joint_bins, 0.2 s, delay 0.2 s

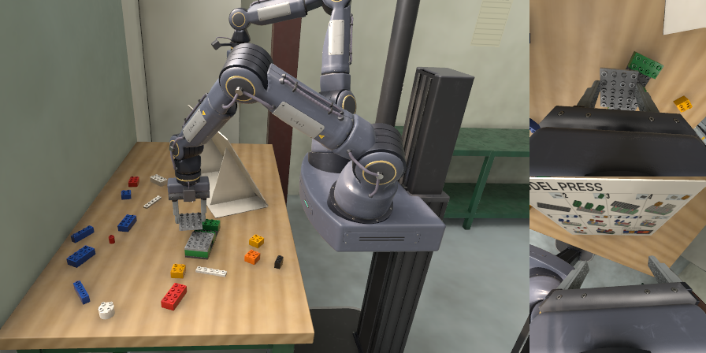R joints -37 1 -51 99 -19 75 -38, 367 -368 1161, 0 0 -100, 48 -88 1, 110. L joints -12 63 10 85 -40 46 -33, 505 25 868, 0 0 -100, -99 -14 0, 63. Torso joints 592. Base. Camera 377 935 1439, -8 -90 -43, -100 7 4

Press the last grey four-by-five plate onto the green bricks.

128 128 128 128 128 128 128 255 125 129 130 136 122 124 120 123 128 128 128 128
